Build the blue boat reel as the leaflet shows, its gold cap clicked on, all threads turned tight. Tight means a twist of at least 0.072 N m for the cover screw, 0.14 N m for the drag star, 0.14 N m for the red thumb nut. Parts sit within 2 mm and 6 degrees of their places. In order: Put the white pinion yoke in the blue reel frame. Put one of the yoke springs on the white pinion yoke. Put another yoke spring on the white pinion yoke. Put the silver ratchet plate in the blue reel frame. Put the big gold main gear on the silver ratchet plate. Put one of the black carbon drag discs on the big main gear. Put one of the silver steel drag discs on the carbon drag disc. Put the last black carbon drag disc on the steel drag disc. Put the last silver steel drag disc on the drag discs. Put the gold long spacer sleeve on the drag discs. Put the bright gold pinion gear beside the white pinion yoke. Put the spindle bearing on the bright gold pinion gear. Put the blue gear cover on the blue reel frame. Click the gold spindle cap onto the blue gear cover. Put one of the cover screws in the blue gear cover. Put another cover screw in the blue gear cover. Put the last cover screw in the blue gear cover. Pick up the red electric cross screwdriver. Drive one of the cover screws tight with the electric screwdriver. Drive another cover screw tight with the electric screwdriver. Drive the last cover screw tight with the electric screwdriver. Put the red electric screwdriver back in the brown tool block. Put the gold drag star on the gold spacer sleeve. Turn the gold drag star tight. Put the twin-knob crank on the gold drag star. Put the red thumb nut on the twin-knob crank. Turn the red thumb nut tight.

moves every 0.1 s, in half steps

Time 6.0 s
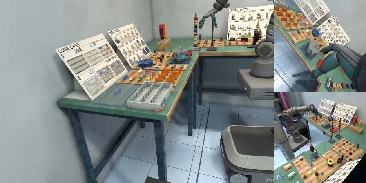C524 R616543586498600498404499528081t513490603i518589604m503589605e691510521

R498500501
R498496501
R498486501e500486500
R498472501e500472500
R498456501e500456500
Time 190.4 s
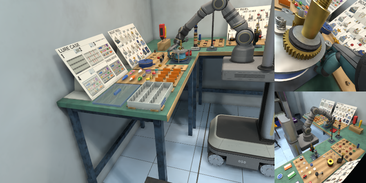C524 R559598610502597477401500490004t515526590i516549591m505536558e635510585

R500494500m500500497
R500486500
R500476500
R501470502t500505498i500495498m500500498
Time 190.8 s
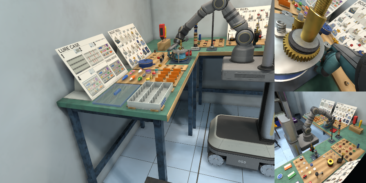C524 R559596610502597477401500490004t515526590i516548592m505536555e636509585

R501474502
R501482502
Ri501496498m500501499
Rt501503499i501497499m500501500
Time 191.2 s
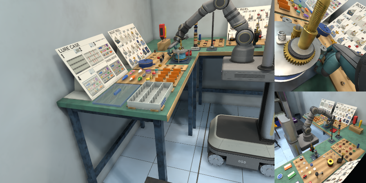C524 R559593610502597477401500490004t514526590i515548592m505537554e637508584

Rm500501502
Rm500500503
hold
R498494501
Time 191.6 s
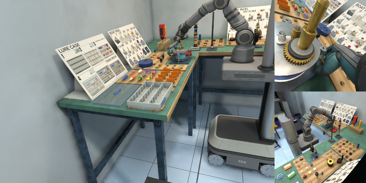C524 R559593610502597477401500490004t515526590i516548592m505537556e637508584

R498486504
R496480508
R492478513
R490482514
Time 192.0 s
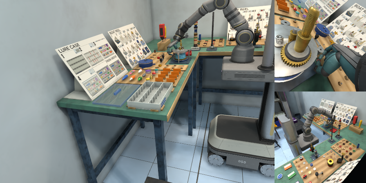C524 R558590611502597477401500490004t515526590i516548592m505537556e637508584

hold
hold
hold
hold
R501496502
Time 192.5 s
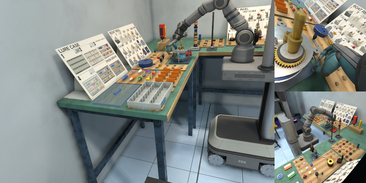C524 R558589612502597477401500490004t515526590i516548592m505537556e637508584

R501492502
R500484500
R500476500
R500456500
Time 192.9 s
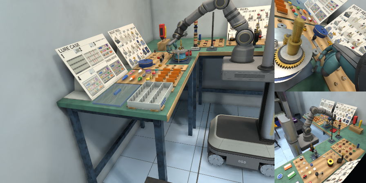C524 R558587612502597477401500490004t515526590i516548592m505537556e638508584

R500434500500502500500
R504410495503512501500
R509396489506524501500
R519390475508540502500
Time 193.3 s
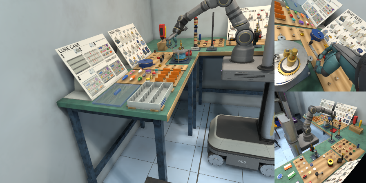C524 R558576611501598478400500494004t515526590i516548592m505537556e643504581

R527394462512554499500
R542416440512562499500
R551446426513564498500t501504499i500496498
R554488422512558499500m500500499
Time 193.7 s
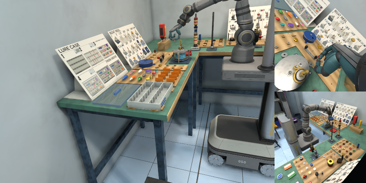C524 R564562604496599485403500524004t515526590i516548592m505537556e660498572

R546522432510548500500
R529548454506532501500t501505498i501495497m500500498
R515556475t500505498m500500498
R506544491t500506498
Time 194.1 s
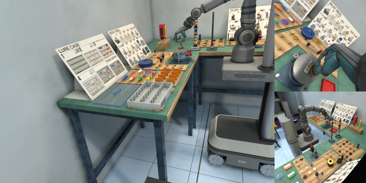C524 R570567596493599491410498544004t516526591i515548592m505537555e669497568

Rt500504499i501496498
Rt500503499m500500501
Rm500500502
Ri500497498
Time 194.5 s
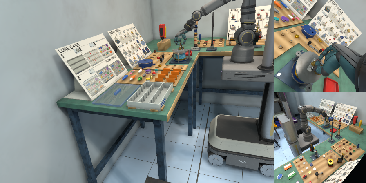C524 R570570596493599491411498545004t516526591i516548592m505537555e669497568

Rm500500502
hold
R500500500
R499502498
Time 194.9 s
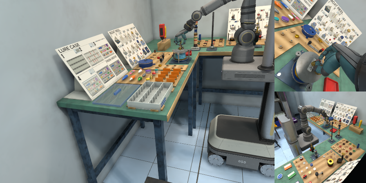C524 R570570596493599490411498545004t516526591i515548592m505537556e669497568

hold
R499504498
R498504501
R498504501
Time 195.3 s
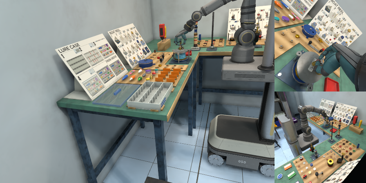C524 R570571595493599490411498545004t516526591i515548592m505537556e668497568

R498504501
R498504501
R500506500
hold
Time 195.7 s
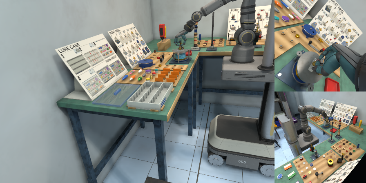C524 R570571595493599490411498545004t516526591i515548592m505537556e668497569

R501506502
hold
hold
hold
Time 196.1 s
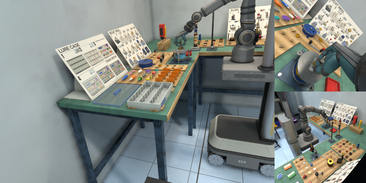C524 R570572595493599490411498545004t516526591i515548592m505537556e668497569

hold
R498502501
Ri500498499
Rt500501500i500499500
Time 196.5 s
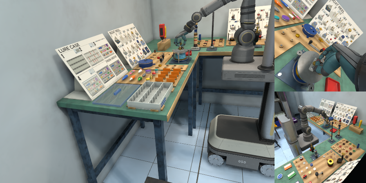C524 R570572595493599490411498545004t516526591i515548592m505537556e668497569

Rt500499500i500501500
Rt500498500i500502500
Rt500497500i500503500
R501500502t499496500i499506500m500500502
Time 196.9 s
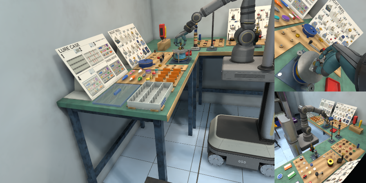C524 R570572595493599490411498545007t516524591i515550592m505537557e668497569

Rt499499500m500500504
Rm500500504
Rm500500504
Rm500500502
hold
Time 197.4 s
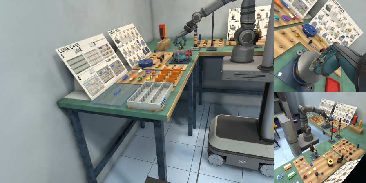C524 R570572595493599490411498545010t515524591i514555592m505537562e668497569

Rm500500501
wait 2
R482486498
R461474495502500499500t500498500i500503500
R426484490503500498500t499496499i499504499
R394502487
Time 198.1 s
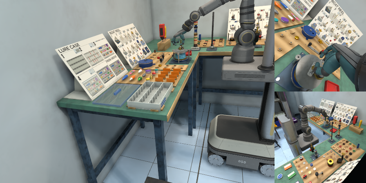C524 R565570595494599491411498545012t515522591i514557592m505537562e664498569

R373522485503500498500i500502500
R362532483504500499500
R358534483506500498500
R357536482
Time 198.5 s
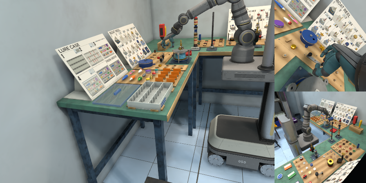C524 R545574592496600493411499545016t514520590i514559592m505537562e645502571

R355536483507500500500
R357538482
R358538480507500500500
R364538481
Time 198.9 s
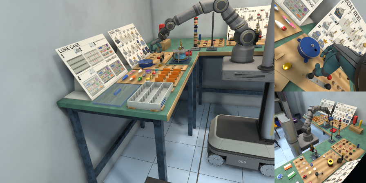C524 R523579589497600496411499545016t514520590i514559592m505537562e625514571

R385540484506498501500
R413540489
R447530493
R472516498501500502500
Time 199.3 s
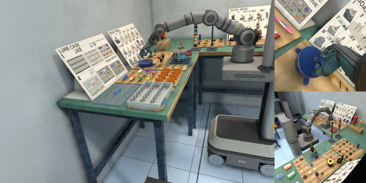C524 R507585587498600498410499544016t514520590i514559592m505537562e612530570

hold
hold
hold
R501500502
R501502502
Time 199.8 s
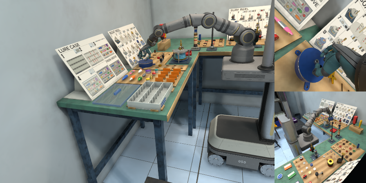C524 R506586587497600499410498544016t514520590i514559592m505537562e611533570

R504510499
R505516497
R505516497
hold
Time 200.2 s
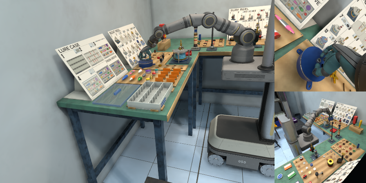C524 R506588587497600499410498544016t514520590i514559592m505537562e611532570

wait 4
R501500502
hold
R501502502
R501502502t500502501i500497500
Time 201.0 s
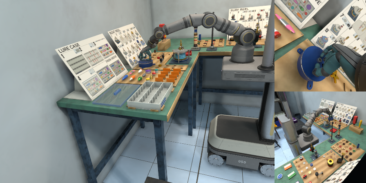C524 R507589587497600499410498544016t514520590i514559592m505537562e611532570

Rt501504501i501495500
Rt501504500
Rt501504500i501495500
Ri500495500
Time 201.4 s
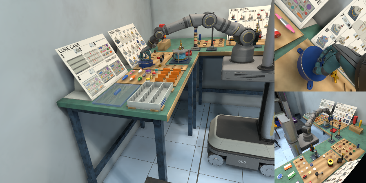C524 R507589587497600499410498544009t515524591i515553592m505537562e611532570

Rt500502500i500495500
Rt500502500i500495500
R501502502t500503500i500501500
Rt500499500i500499500
Rt500501498i501497498m500500499
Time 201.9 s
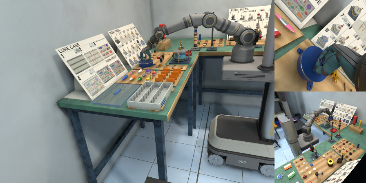C524 R507589587497600499410498544005t515526591i515550592m505537562e611532570

Rt500503497i501494497m500500497
Rt500506497i501493497
Ri501495498m500500497
Rt501506498i501494498m500500497
hold
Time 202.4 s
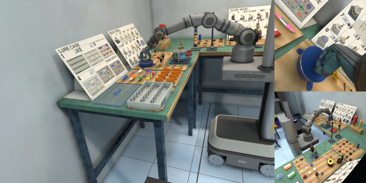C524 R507589587497600499410498544004t514526590i516549591m505537559e611532570

R500502500m500500497
hold
hold
Rm500500498
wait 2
R501492502m500501498
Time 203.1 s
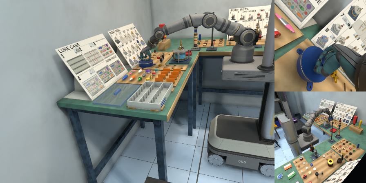C524 R507589587497600499410498544004t515526590i516548591m505537554e611532570

R503482501
R506458501
R514432503
R539418507t500507498i501493497
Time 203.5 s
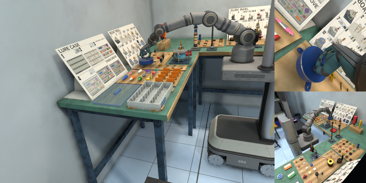C524 R508583587497600499410498544004t515526590i515548591m505538553e612530570

R566414511
R587416513
R597418514
R602422515499500498500
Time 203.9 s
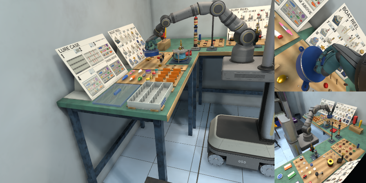C524 R520570588497600499410497544004t515527590i515548592m505538553e623516570

R603422517
R604424518
R604424518
R606426517
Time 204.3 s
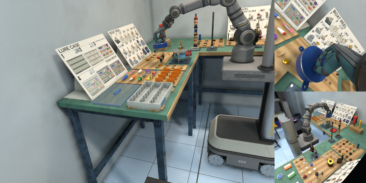C524 R536559591497600498410498544004t515527590i515548592m505538553e638505570

R609430518
R613438517
R619448518
R620466520
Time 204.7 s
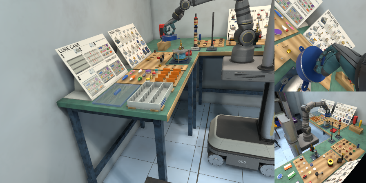C524 R553549593497600498410498544004t515527590i515548592m505538553e655499569

R618484521
R599508517499500496500
R576522511
R544524508
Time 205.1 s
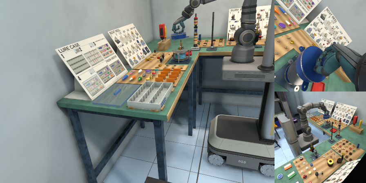C524 R568550595498600498410499544004t515527590i515548592m505538553e670497568

hold
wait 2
R501500502
hold
hold
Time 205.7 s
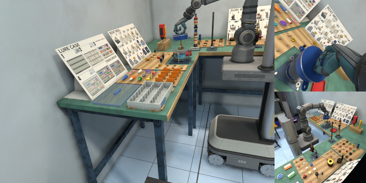C524 R570552596498600498410499544004t515527590i515548592m505538553e672498568

R498502501501494502500
R498504501503486505500
R498506501506480505500
R499508503507476507500
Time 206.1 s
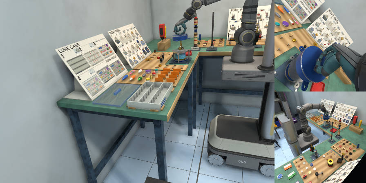C524 R570552595497600500408497538004t515527590i515548592m505538553e673498568

R500508500507476507500t501506498i502492496
R498510501507476507500
R498522501506482505500
R498534501
